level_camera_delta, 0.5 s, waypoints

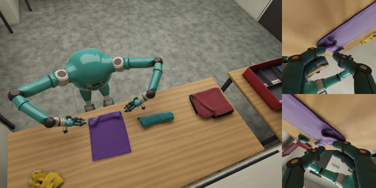R -326 1262 560, 77 57 30, -61 51 61, 15, tips 0 -16 146, 12 16 147, -12 16 147. L -12 1261 680, -76 58 -29, -5 -51 -86, 15, tips 0 16 146, 12 -15 147, -12 -16 147. Base. Camera 2130, 7 83 55, 100 -8 0

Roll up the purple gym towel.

R499488504477487492572t500462500i500538500m500538500 L500489499477520492563t500532500i500469500m500469500 B500500500
